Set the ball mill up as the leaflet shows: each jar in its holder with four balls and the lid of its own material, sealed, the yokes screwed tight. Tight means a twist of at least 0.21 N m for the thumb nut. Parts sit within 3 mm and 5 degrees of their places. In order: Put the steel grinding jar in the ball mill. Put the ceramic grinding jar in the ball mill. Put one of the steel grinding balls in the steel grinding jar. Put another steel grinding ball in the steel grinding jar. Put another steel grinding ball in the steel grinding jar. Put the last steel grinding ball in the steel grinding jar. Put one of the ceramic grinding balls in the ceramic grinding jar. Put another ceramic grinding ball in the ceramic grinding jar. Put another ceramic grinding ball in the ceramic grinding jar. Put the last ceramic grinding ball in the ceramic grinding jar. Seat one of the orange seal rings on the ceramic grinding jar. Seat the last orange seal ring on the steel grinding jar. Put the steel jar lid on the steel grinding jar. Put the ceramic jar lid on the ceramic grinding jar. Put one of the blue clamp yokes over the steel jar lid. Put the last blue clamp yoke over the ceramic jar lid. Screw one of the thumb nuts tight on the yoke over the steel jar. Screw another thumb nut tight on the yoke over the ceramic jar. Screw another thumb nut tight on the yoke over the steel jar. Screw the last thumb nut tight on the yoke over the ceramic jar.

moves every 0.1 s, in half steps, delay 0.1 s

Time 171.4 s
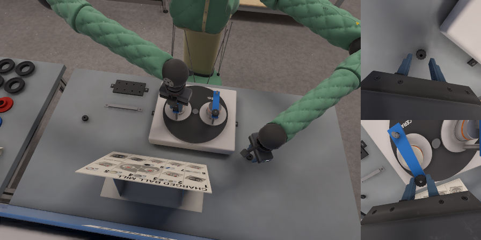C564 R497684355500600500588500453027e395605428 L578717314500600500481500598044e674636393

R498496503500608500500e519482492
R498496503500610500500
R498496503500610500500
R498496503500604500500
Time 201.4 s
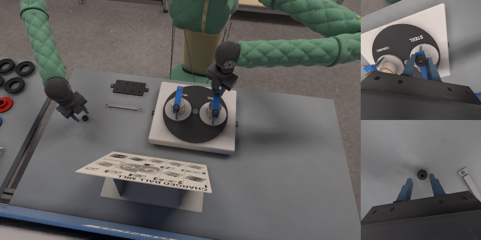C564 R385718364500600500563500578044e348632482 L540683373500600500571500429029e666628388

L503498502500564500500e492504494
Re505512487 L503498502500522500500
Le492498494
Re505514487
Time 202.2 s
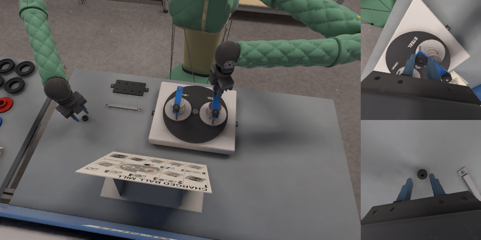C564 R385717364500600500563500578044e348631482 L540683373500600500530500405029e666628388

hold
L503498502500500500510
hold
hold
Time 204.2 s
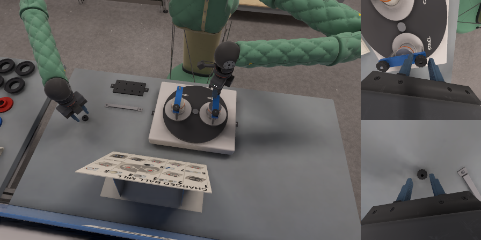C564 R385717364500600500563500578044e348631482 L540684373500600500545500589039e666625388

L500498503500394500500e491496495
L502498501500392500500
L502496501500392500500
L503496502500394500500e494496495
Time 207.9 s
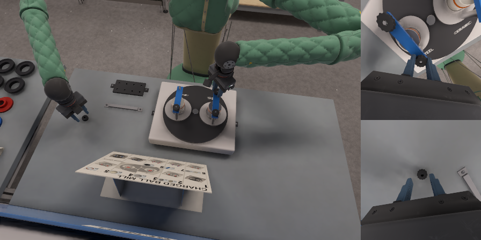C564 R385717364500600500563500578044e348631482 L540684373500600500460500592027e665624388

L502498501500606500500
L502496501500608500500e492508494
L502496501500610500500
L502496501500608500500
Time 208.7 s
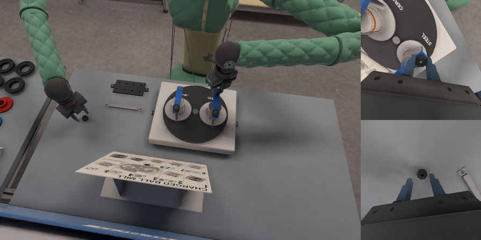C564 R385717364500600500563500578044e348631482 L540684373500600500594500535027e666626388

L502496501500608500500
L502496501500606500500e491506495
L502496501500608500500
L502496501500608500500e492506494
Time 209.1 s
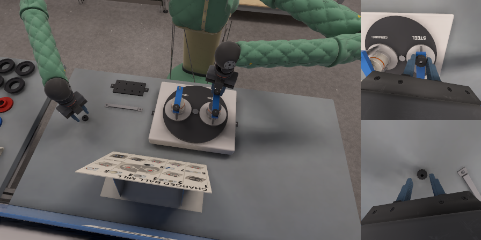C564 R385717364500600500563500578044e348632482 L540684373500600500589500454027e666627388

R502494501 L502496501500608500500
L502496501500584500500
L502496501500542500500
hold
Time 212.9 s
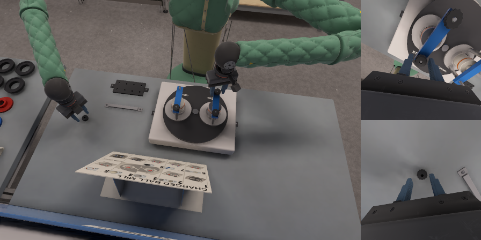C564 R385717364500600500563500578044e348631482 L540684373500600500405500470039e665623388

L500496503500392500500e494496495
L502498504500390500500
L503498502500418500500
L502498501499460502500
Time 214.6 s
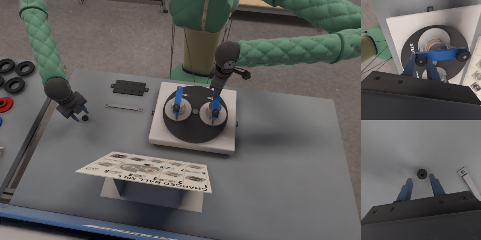C564 R385717364500600500563500578044e348631482 L540683373500600500443500418028e665621388

L502498501500608500500
L502498501500608500500
L502498501500608500500e494508495
L502498501500608500500
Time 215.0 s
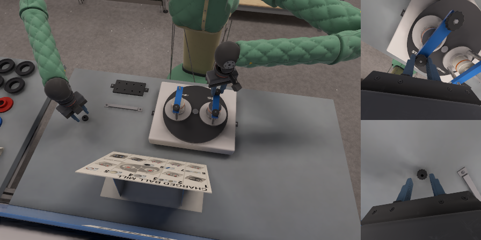C564 R385717364500600500563500578044e348631482 L540683373500600500401500484028e665623388

L502498501500608500500
L502498501500606500500e492506494
L502498501500608500500
L502498501500608500500
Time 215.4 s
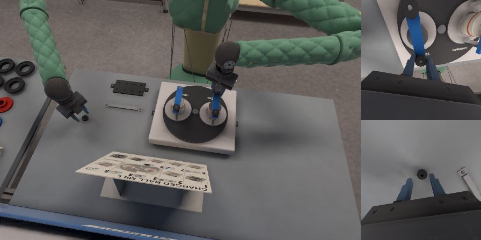C564 R385717364500600500563500578044e348631482 L540683373500600500421500562028e665624388

L502498501500608500500e492506494
L502498501500606500500
L502498501500608500500
L502496501500608500500e492508494
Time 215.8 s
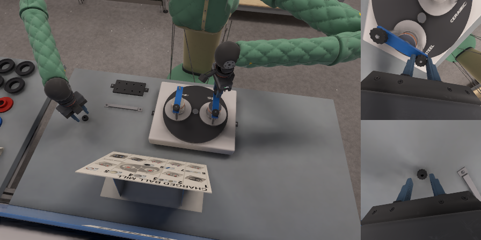C564 R385717364500600500563500578044e348631482 L540684373500600500491500600028e666625388

L500496503500608500500
L500496503500610500500e492504494
L500496503500610500500
L500496503500606500500
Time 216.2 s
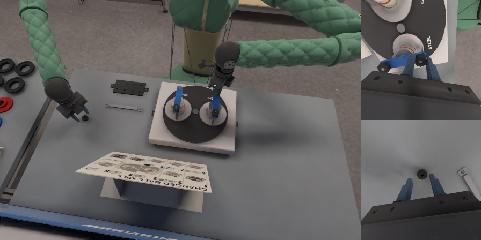C564 R385717364500600500563500578044e348631482 L540684373500600500567500574028e666626388

L500496503500606500500e492506494
Re505514487 L500496503501606498500
L500496503501608498500e491506495
Re505512487 L500496503500606500500
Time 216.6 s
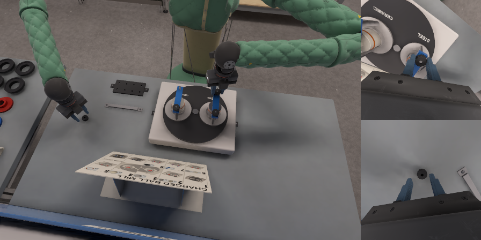C564 R386717364500600500563500578044e348631482 L540684373500600500600500504028e665627387

L502496501500610500500
L502496501500610500500
L502496504500608500500
L502496504500606500500
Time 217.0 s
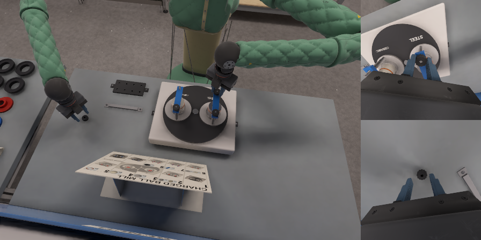C564 R385717365500600500563500578044e348631482 L540684373500600500571500429027e665627387

L502496504500584500500e494506495
L503496502500540500500
hold
hold
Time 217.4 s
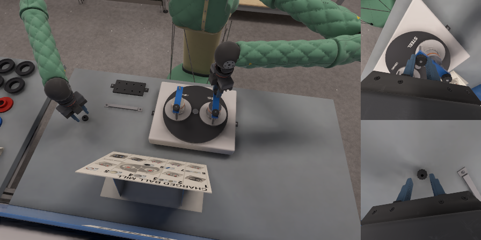C564 R385717364500600500563500578044e348631482 L540684373500600500529500404027e666628387

hold
L503496502500498500512
hold
hold
hold
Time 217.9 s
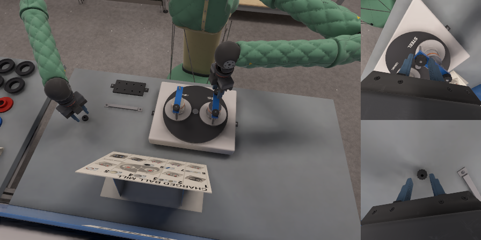C564 R385717364500600500563500578044e348631482 L540683373500600500530500405039e666628388

L502498501500476500500
L500498503500434500500
L500498503500402500500e492498494
L502498501500394500500
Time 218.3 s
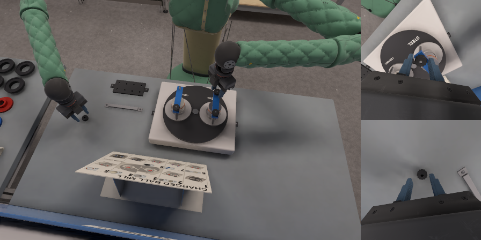C564 R385717364500600500563500578044e348631482 L540684373500600500559500419039e666629388

L502496501500394500500e492498497
L502498501500392500500
L500496500500394500500e492498494
L500494500500392500500
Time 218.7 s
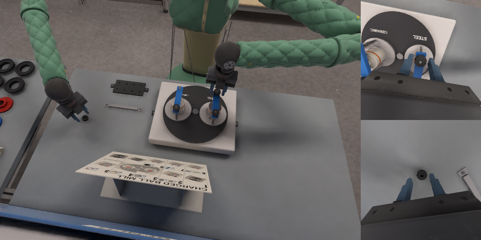C564 R385717364500600500563500578044e348633483 L540684373500600500599500487039e666628388

L502498504500394500500
L502502504500394500500e492502497
L502498501500392500500
L502496501500392500500
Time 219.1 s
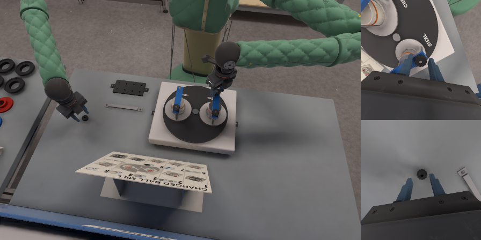C564 R386718364500600500563500578044e348632482 L540684373500600500578500563039e666627388

L502494501498394499500e492494494
L503498502500394500500
L502498501500392500500e492496494
L502498501500392500500
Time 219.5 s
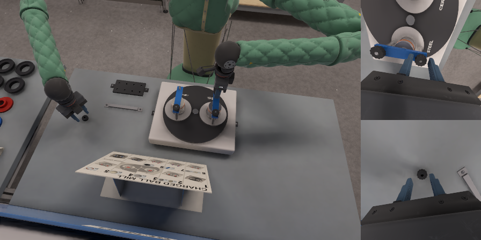C564 R385717364500600500563500578044e348632482 L540683373500600500508500600039e666625388

L500498503500394500500
L500500503500392500500e491498495
L502496501500392500500
L502494501500394500500
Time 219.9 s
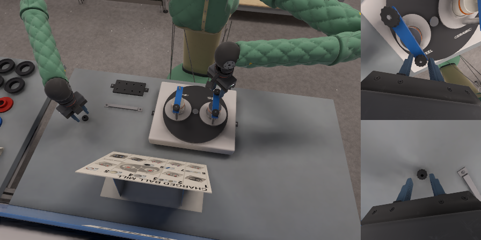C564 R385718364500600500563500578044e348632482 L540684373500600500434500575039e665624388

L502496501500392500500e492496494
L500500503500392500500
L500498503500392500500
L502498501500394500500e492498497
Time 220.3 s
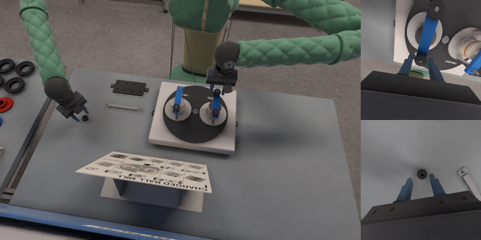C564 R385717364500600500563500578044e348631482 L540684373500600500400500504039e665623388

L502496501500392500500
L502496501500392500500
L503496502500392500500e494496495
L503498502498392499500
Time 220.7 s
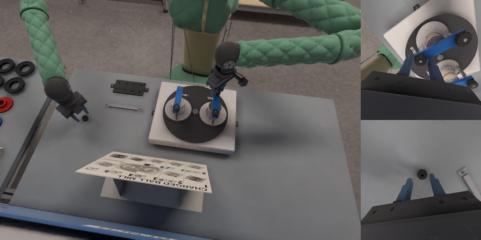C564 R385717364500600500563500578044e348632482 L540683373500600501428501430039e665623388

L502498501498418499500
L500500503500460500500
L502496501499490502500
hold
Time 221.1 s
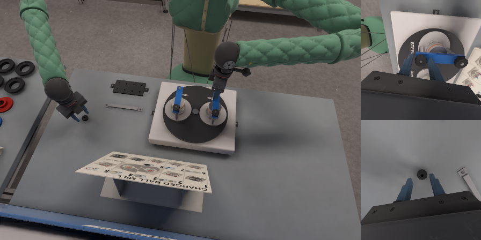C564 R385717364500600500563500578044e348631482 L540684373500600500469501405039e665622388

hold
L500498503500500500461
hold
hold
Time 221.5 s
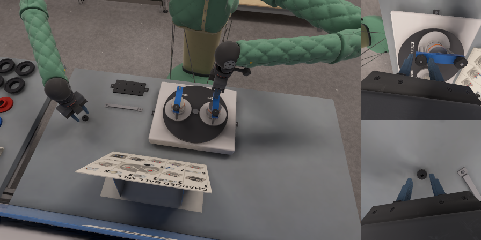C564 R385717364500600500563500578044e348631482 L540683373500600500469500405029e666622388

hold
L502498501500524500500e491500495
L502498501500568500500
L502498501500598500500e492508494
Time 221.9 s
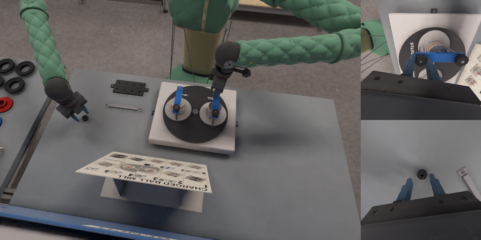C564 R385717364500600500563500578044e348632482 L540683373500600500456500410028e665621388

L502498501500606500500
L502498501500606500500
L502498501500606500500e492506494
L502498501500608500500
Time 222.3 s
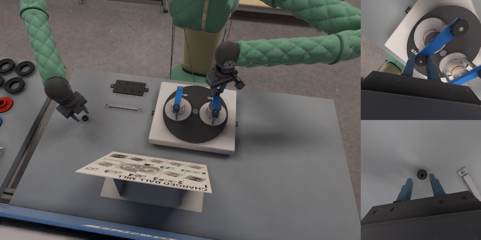C564 R385717364500600500563500578044e348632482 L540683373500600500405500469028e665623388

L502498501500606500500
L502498501500608500500e492508494
L502498501500606500500
L502498501500606500500
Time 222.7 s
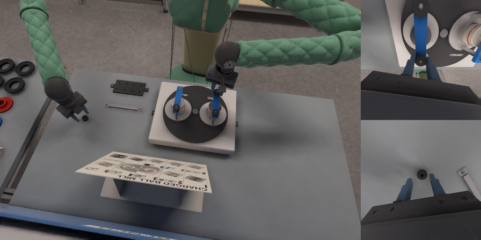C564 R385717364500600500563500578044e348631482 L540684373500600500412500547028e666624388

L502498501500608500500e492508494
L502496501500608500500
L502496501500606500500
L502496501500606500500e492506494
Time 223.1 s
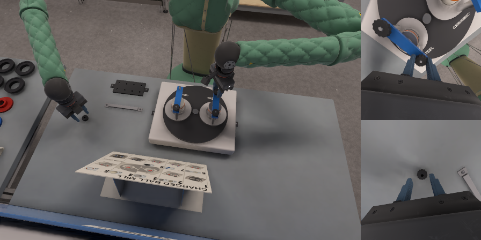C564 R385717364500600500563500578044e348631482 L540684373500600500474500596028e666625388

L502496501500606500500
L502496501500608500500
L502496501500606500500e491506495
L502496501500608500500
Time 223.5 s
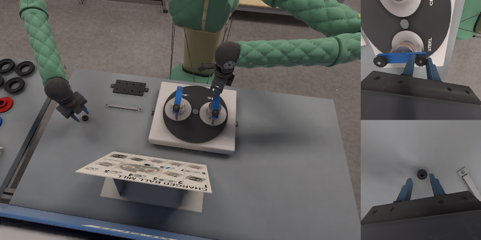C564 R385717364500600500563500578044e348631482 L540684373500600500551500586028e666626388

L502496501500608500500e492506494
L502496501500606500500
L502496501500606500500
L500496503500606500500e494506495
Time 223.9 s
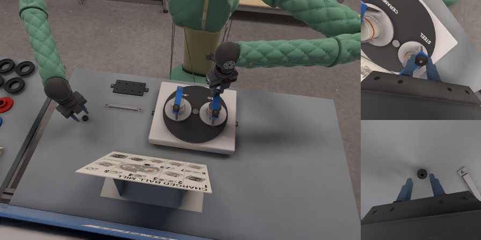C564 R385717364500600500563500578044e348630482 L540684373500600500597500523028e666627388

L500496503500608500500
L502496504500608500500
L502496504500608500500e494504495
L502496504500610500500
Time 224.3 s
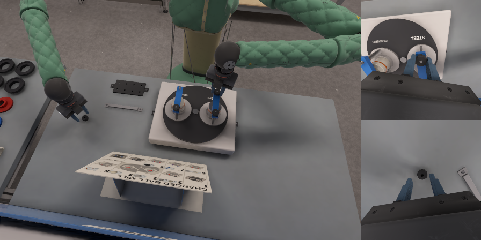C564 R385717364500600500563500578044e348632482 L540684373500600500584500445027e666628388

L502496504500608500500
L503496502500584500500
L503496502500540500500e491498495
hold
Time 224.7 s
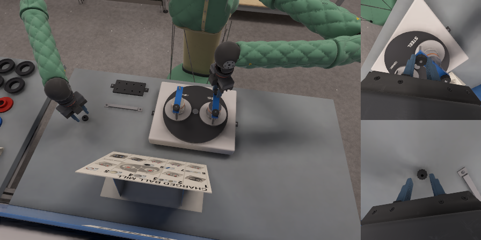C564 R385717364500600500563500578044e348632482 L540684373500600500531500405027e666629387

L503496502500502500500
hold
hold
L503496502500498500512
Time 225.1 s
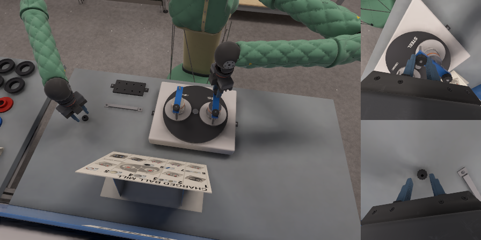C564 R385717364500600500563500578044e348632483 L540684373500600500529500404027e666628388

hold
hold
hold
R502506504 L502498501500476500500
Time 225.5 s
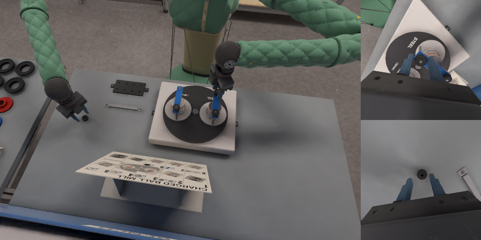C564 R385717364500600500563500578044e348632482 L540683373500600500530500404039e666628388

R502524507 L499498502500434500500
R502534507 L499498502500404500500
R502532504 L502498501500396500500e494498495
R503524502 L503498502500392500500
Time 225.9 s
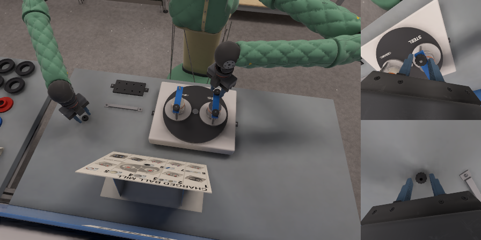C564 R386723365500600500563500578044e348634482 L540683373500600500573500432039e665629387

L503498502500394500500e494496495
L500498503500396500500
L502496501500392500500
L502498501500396500500e492500497
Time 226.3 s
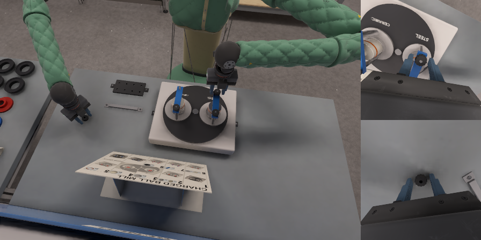C564 R386725365500600500563500578044e348634482 L540683373500600500600500506039e666627387

Re505508487 L502498501500396500500
R500496503 L500496503500396500500
L502494501498394499500
L503500502500394500500
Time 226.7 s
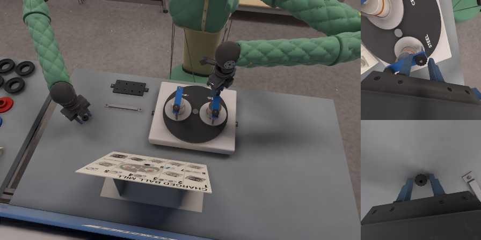C564 R386725365500600500563500578044e348634482 L540683373500600500566500575039e666625388

L502498501500394500500e492502494
L502498501500392500500
L500498503500396500500e491496495
L500498503500394500500
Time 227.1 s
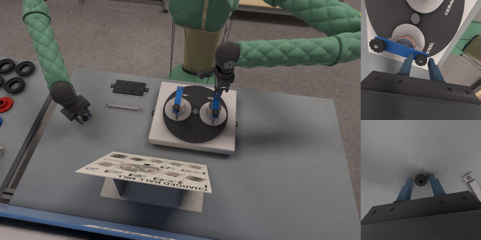C564 R386725365500600500563500578044e348633481 L540684373500600500491500600039e666625388

L502494501500396500500
L502494501500394500500e492496494
L502498501500396500500
L500498503500394500500e491496495
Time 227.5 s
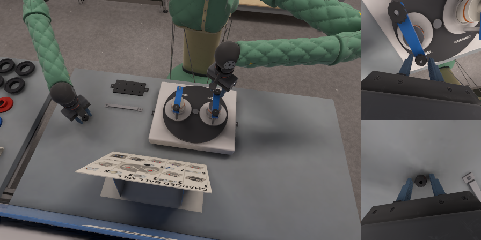C564 R386725365500600500563500578044e348634482 L540683373500600500423500564039e666625388

L502502504500396500500
L502496501500394500500e492498497
L500494500500394500500
L502498501500394500500
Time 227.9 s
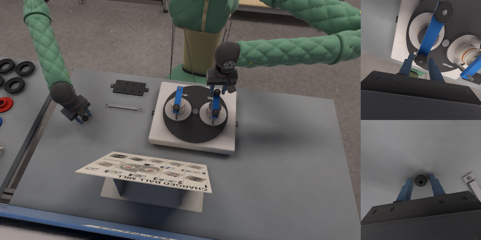C564 R386725365500600500563500578044e348635482 L540683373500600500401500490039e665623388

L503498502500394500500e494498495
L502496501498396499500
L500498503498394499500e491494495
Re507510485 L500500503500418500500
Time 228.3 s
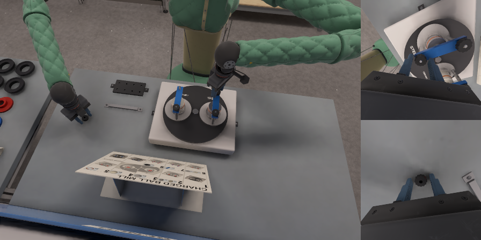C564 R386725365500600500563500578044e348634482 L540683373501600500438501421039e665622388

L502496501499462502500
L502494501499490502500
hold
hold
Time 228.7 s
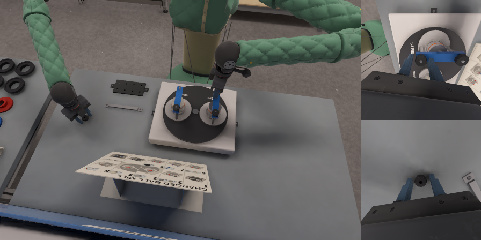C564 R386725365500600500563500578044e348634482 L540683373500600500462500408039e665621388

L502498501500500500461
hold
hold
hold
L502498501500524500500
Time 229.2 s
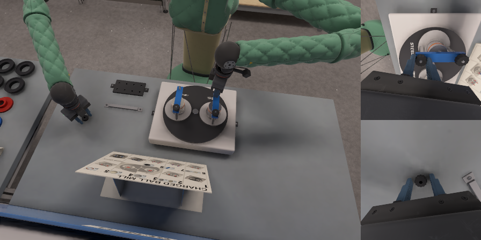C564 R386725365500600500563500578044e348635482 L540684373500600500462500408028e665621388

L502498501500566500500
L502498501500592500500e492508494
L502498501500602500500
L502496501500604500500
